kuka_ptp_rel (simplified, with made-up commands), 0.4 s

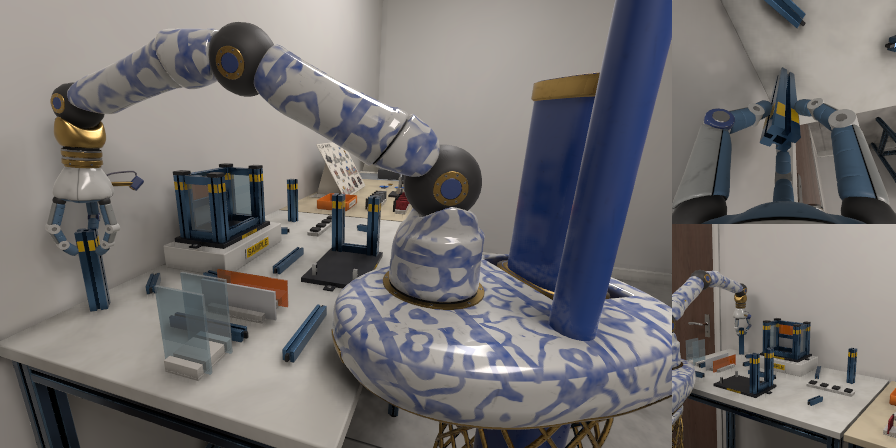R joints 15 54 -16 54 17 68 -130, 651 -225 133, 10 2 -99, -18 98 0, 31, tips 0 -24 147, 21 11 148, -20 10 147. Torso joints 594. Base. Camera 324 466 355, -20 -94 -28, -98 21 1

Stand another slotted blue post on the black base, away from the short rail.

PTP_REL {A1 0.23, A2 -4.95, A3 -0.28, A4 1.62, A5 -0.99, A6 3.26, A7 0.74}
GRIP(15.3)
SET_middle({middle_x 1.1, middle_y 0.5, middle_z -0.5})
